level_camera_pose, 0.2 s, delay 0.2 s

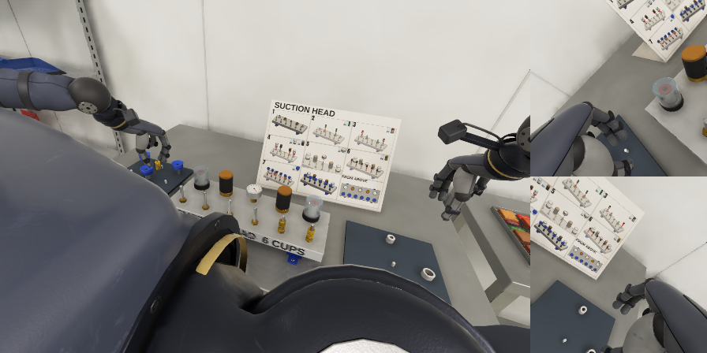R 383 282 371, 0 100 0, 33 0 95, 52, tips 15 13 124, 24 80 126, 6 80 126, -10 40 66, -21 39 60. L -280 360 587, 2 100 0, -53 1 -85, 24, tips 15 -27 125, 24 -67 125, 6 -66 125, -10 -40 66, -21 -40 59. Base. Camera 489, 5 55 83, 100 -8 0
R596571343500600500533500595052t500500500i500500500m500500500r500500500l500500500 L430590397502600500447501415024t500500500i500500500m500500500r500500500l500500500 B500500500

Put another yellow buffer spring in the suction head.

Rl500500499 L408596407500600500450501413024i499500501r500500499
